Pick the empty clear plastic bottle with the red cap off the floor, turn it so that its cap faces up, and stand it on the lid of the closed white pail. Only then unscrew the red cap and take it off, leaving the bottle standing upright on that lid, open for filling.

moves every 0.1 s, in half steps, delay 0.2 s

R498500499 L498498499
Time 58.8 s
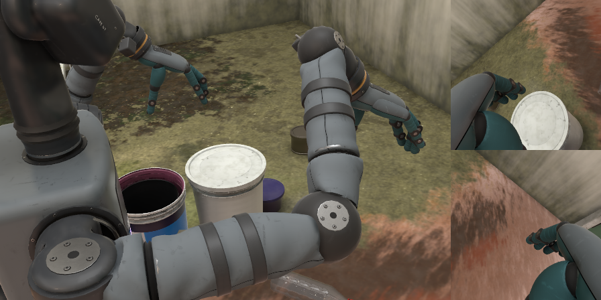C531 R553611425501600500596500529096t515488623i521606624m504606625r487607622l472604602e520593359 L464614491500600500404500472096t515512623i521394624m504394625r487393622l472396602e402618487

hold
R498506499e499506502 Le502500504
R499512497e499514502 Le504502508
R501518498e499520502 Le508502510
R500522500e499524502 L501496498e508502510
R498528499e499530502 Le508502513
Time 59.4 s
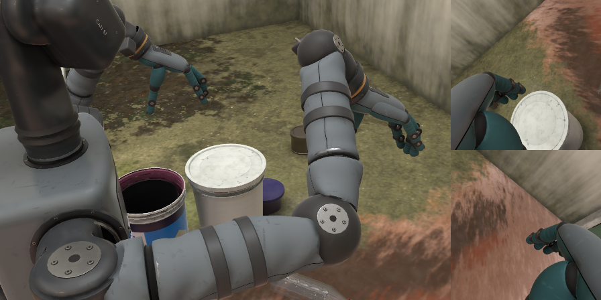C531 R552612425501600499596500529096t515488623i521606624m504606625r487607622l472604602e520595359 L464614491499600500404499473096t515512623i521394624m504394625r487393622l472396602e402618488

R498534499e500536500 L498498499e510504514
R499536497e500538500 Le510506514
R499536497e499540502 Le511504512
R498538499e499540502 Le512504511
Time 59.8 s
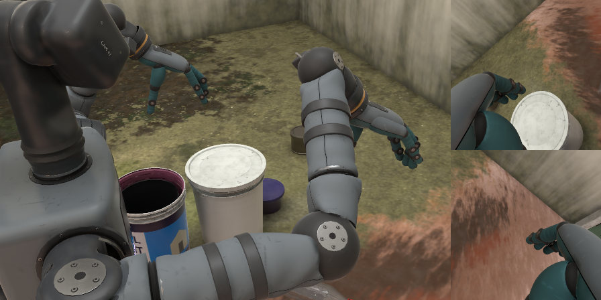C531 R552619425501600499596500529096t515488623i521606624m504606625r487607622l472604602e520602359 L464614491500600500404499473096t515512623i521394624m504394625r487393622l472396602e404619491

R500540500e500538500 Le511504509
R500538500e500540500 Le507504507
R499534497e499538502 Le504502505
R498532499e500532500 Le498500503
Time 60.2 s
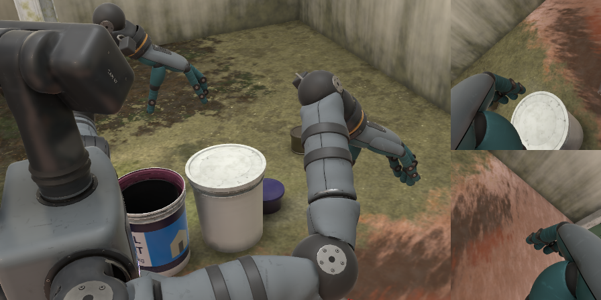C531 R553628425501600500596500529096t515488623i521606624m504606625r487607622l472604602e520610359 L464613491500600500404500472096t515512623i521394624m504394625r487393622l472396602e407620493

R498528499e500530500 Le501502503
R498522499e501526503 Le505504503
R500516500e502520501 L498500499e501504503
R500510500e500512500 Le499504502
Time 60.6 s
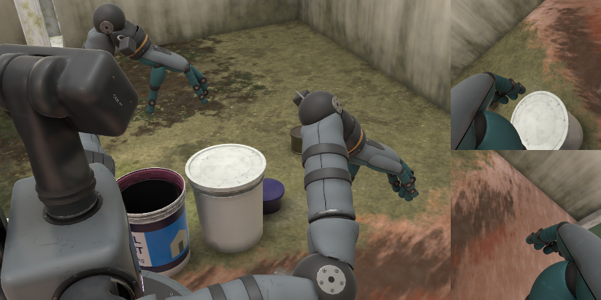C531 R553635425501600499596500529096t515488623i521606624m504606625r487607622l472604602e520618359 L464613491499600500404499473096t515512623i521394624m504394625r487393622l472396602e407620494

hold
hold
hold
hold
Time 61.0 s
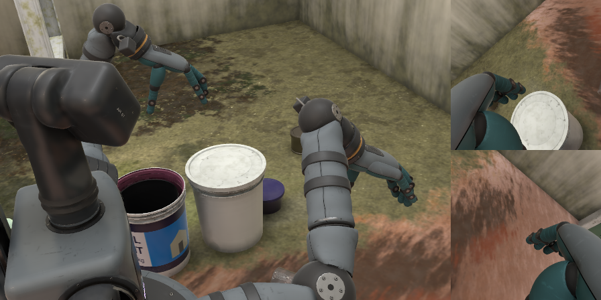C531 R552638425501600500596500529096t515488623i521606624m504606625r487607622l472604602e520621359 L464613491500600500404499473096t515512623i521394624m504394625r487393622l472396602e408621494

R496512507500496500500e502504494
R491524513500490500500t500501500r500499500e503502492
R487534520500486500500i500499500m500499500e503502492
R483540525500482500500t501500500i500499500m500499500r500499500l500499501e502504494
R484548528500480500500t500501500m500498500r500499500e499520497
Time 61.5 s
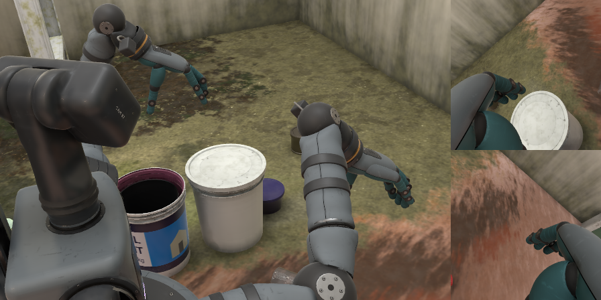C531 R552640427501600499595500533096t515488623i521606624m504606625r487606622l472604602e520621358 L464614491500600500404499472096t515512623i521394624m504394625r487393622l472396602e408621494

R484552528502478501500i500499501m500498500r500499500e499528502
R483558529502474501500r500499500
R483562529501474498500t500501501i500498501m500498500r500498500l500499501
R482568531501474498500 L501500498
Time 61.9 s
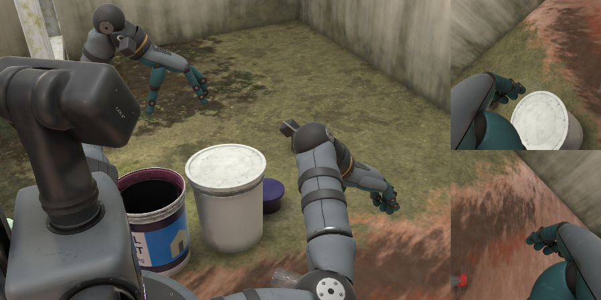C531 R548651433500600499588500547096t515490623i521604624m504605625r488605622l472603603e520624358 L464614491500600500404499472096t515512623i521394624m504394625r487393622l472396602e408621494

R483568532502472501500t500502501i500498501m500498500r500498500l500498501
R485570533502472501500r500499500
R485570533501474498500t500502500m500498500r500499500
R484570530501478498500t500504501m500499500r500499500
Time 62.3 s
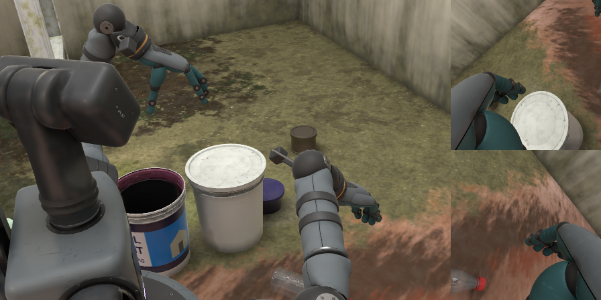C531 R544666440500600500577500564096t515491624i521602625m504603625r488603622l472601604e519632359 L464614491500600500404499472096t515512623i521394624m504394625r487393622l472396602e408621494

R484570528500480500500t500509502i500497501m500498501r500498500l500501499
R482570524500482500500t500501500i500501500m500499500
R483568518503486499500t500505501i500498501m500498500r500498500l500501500
R488564518503488499500t500497499i500502500r500499500
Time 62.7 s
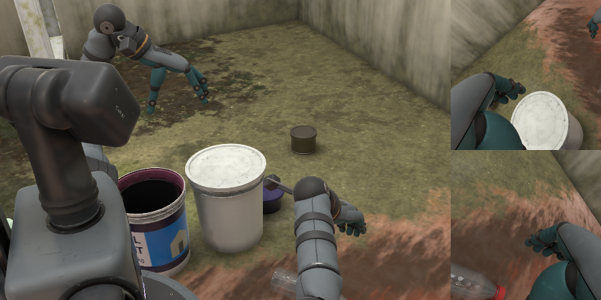C531 R541682448501600500564500577091t515495625i521601626m504601625r488601622l472599605e516640362 L464614491500600500404499472096t515512623i521394624m504394625r487393622l472396602e408621494

R491562518500490500500t500498499i500499499r500498500l499501499e486518517
R490556515500492500500i500499499m500499500r500499500e490508515
R491548511501494498500t500500499m500498500r500498500e492506512
R492540509501494498500r500499500e491508511
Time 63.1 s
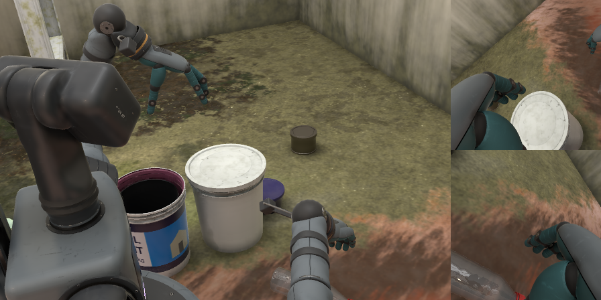C531 R538697452500600500556500583088t515496625i521600626m504599625r488600622l472599605e513646365 L464614491500600500404499473096t515512623i521394624m504394625r487393622l472396602e408621494

R493532507502496501500i500504498l500500501
R495516504502498501500i500504498
Ri500504498
hold
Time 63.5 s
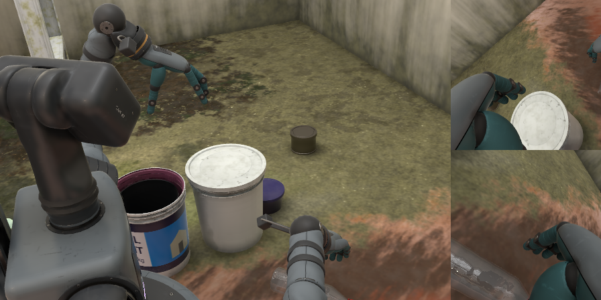C531 R536706454501600500552500585085t515496624i521595627m504597625r488598622l472599605e511648367 L464614491500600500404500473096t515512623i521394624m504394625r487393622l472396602e408620494

Ri501506498
hold
hold
Ri500505498
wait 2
R498508499t500501500i500503498m500499500r500499500l500499500
R497518498501500503500t500502500m500498500r500497500l500498501
R497526498502500504500m500498500l500499500
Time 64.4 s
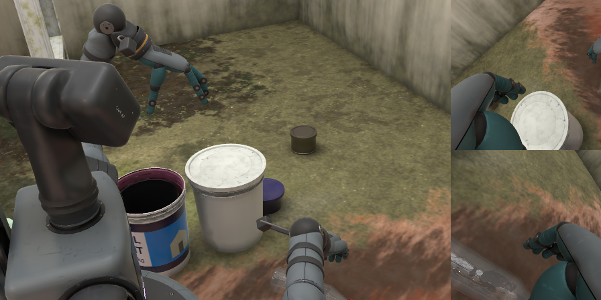C531 R536707454500600501552499586086t515496624i521596627m504597625r488598622l472598606e511649368 L464614491500600500404499472096t515512623i521394624m504394625r487393622l472396602e408621494

R498528499504500505500t500503500i500501498m500497500r500497500l500498501
R498532499504498505500t500503501i500502499m500499500r500499500
R499532497504498505500t500508501i500504499m500498500r500499500
R499532497504500505500t499502500i500502499m500498500r500498500l500498501
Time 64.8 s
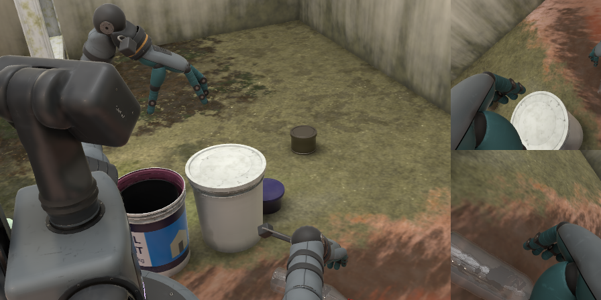C531 R535712454497600502552500586082t516499624i521596627m504595625r488595622l472596606e509651368 L464614491500600500404499472096t515512623i521394624m504394625r487393622l472396602e408621494

R499530497504500505500t499502500i500495499m500496500r500496500l500497501
R499526497504500505500i500498500m500499500r500498500l500498501
R499520497t500508500i500499500m500497500r500498500
R498512499t500500499i500497500m500499500
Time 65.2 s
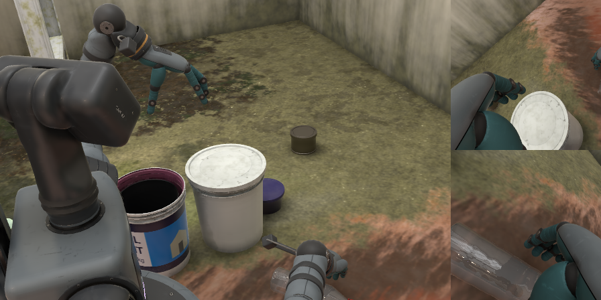C531 R535719454493600504551500586076t515503625i521596626m504592625r488593622l472594607e507655369 L464614491500600500404499473096t515512623i521394624m504394625r487393622l472396602e408621494

Rt500499500i500497500
Rt500496500i500497500
R501498498t500501500i500495500m500497500r500497500l501497501
Rt500508500i500490500m500491500r500492500l501491501
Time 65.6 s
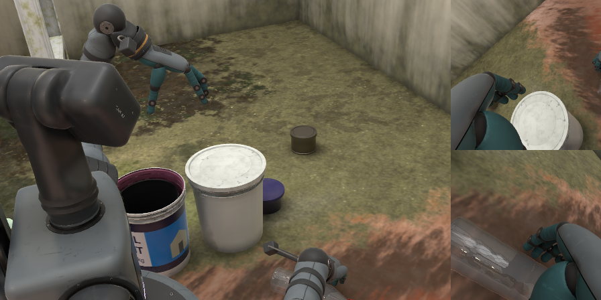C531 R535723454492600505551499586072t515504624i521593626m504590625r488591621l472593608e505656369 L464614491500600500404499473096t515512623i521394624m504394625r487393622l472396602e408621494

Rt500510500i500490500m500489500r500490500l500489501
Rt500504500i500492500m500495500r500495500l500495500
Rt500503500i500497500m500497500r500496500l500498500
Ri500500499m500499500r500496500l500497500
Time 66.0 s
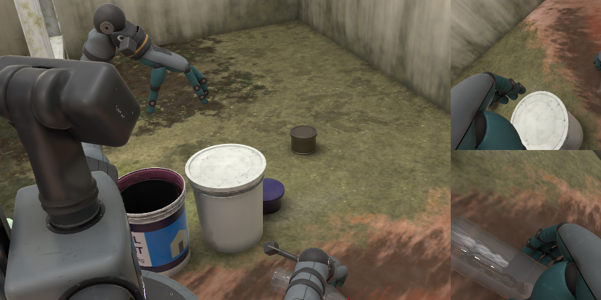C531 R535723454492600505551499586056t515511625i521583626m504582625r488582622l473583609e505656369 L464614491500600500404499473096t515512623i521394624m504394625r487393622l472396602e408621494

Rt501510499i500497499m500497499r500495500l500496500
Rt501518498i500492499m500495499r500498500
Rt501520497i500491499m500495499r500498500
Rt500520497i500489499m500492499r500497500l500498500
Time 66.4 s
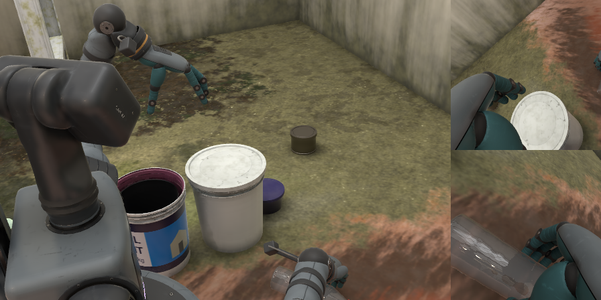C531 R535722454492600505551499586054t516512624i521581625m504581625r488580622l473580609e506656369 L464614491500600500404499473096t515512623i521394624m504394625r487393622l472396602e408621494

Rt500517498l500497500
Rt499513498i500491499m500493499
Rt499511499i500494500m500495500
R500496500t499507500i500496500m500497500r500499500
R497486501t499505500i500497500 L500498500
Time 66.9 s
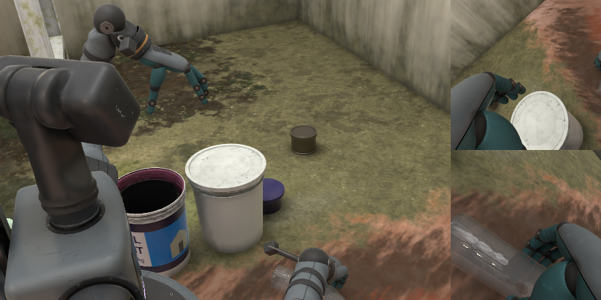C531 R535722454492600505551499586051t516513624i521580625m504579625r488579622l472577609e506656369 L464614491500600500404499473096t515512623i521394624m504394625r487393622l472396602e408621494

R496474499501498498500t499505500i500498500 L503498499500502500500
R494464501t499505499m500498499 L504496501500504500500
R494460501502498497500t499508499i500497500m500497499 L505496503500504500500
R496456499502496497500t499511499i500496500 L503498502500504500500
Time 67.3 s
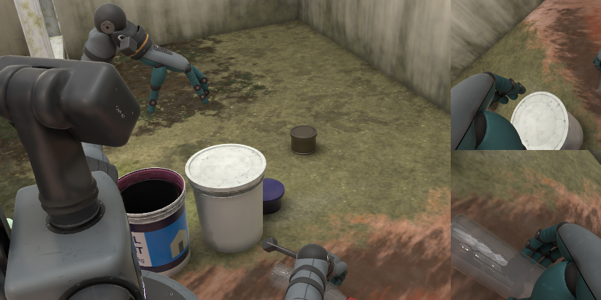C531 R534719454493600506550499586053t515512625i521580625m504580626r488579622l472576609e507655368 L465613491499600500404499473096t515512623i521394624m504394625r487393622l472396602e408620495

R494454498502496497500t499512499i500495500e519480486 L503498502501504498500
R494452501502496494500t500511499 L505498503501504498500
R494450501503494492500t500510499 L505498503500506500500
R493450503504492491500t500509499i500496499 L506498502500506500500
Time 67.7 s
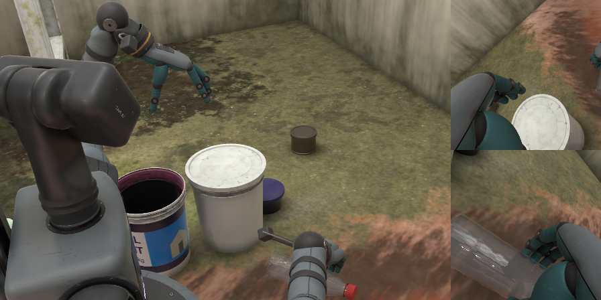C531 R533709454496600507548496588053t514512624i521580626m504580625r488580622l472576609e510652364 L466613492500600500403500477096t515512623i521394624m504394625r487393622l472396602e408620495

R491452503503490488500 L506498502502506501500
R489454502504488486500t500508500i500497500 L506498502500506500500
R489456502506486484500 L508496503500506500500
R492458502506484480500 L507496504500506500500
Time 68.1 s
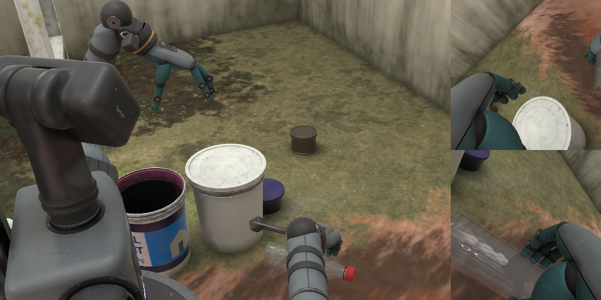C531 R532698455504599510541490590053t514512624i521580625m504580625r488580622l472576609e513648361 L467613493499600500402499481096t515512623i521394624m504394625r487393622l472396602e409619495

R491460503507484478500 L505498503501506498500
R489464502507482478500t500509499i500496500 L506498502501506498500
R488464504508480477500t500510499 L508496503500506500500
R488468504511478473500 L508496503500506500500
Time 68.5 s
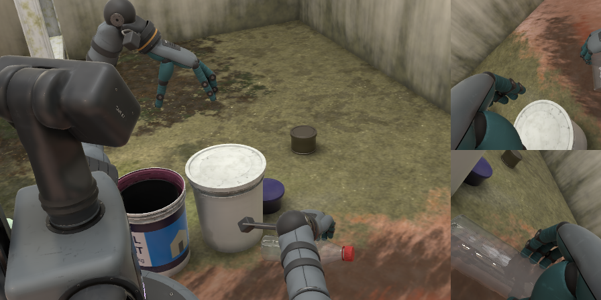C531 R530689456517597516528480594053t515512625i521580626m504580625r488580622l472576609e515646358 L469613494500600500401500486096t515512623i521394624m504394625r487393622l472396602e410619495

R486472503509478472500t500509499i500496499 L507498504500508500500
R485474504509478472500e506492487 L507498504500508500500
R487472505511478473500t500508499 L508498506500506500500
R487474505510480475500i500497500 L508498506501506498500
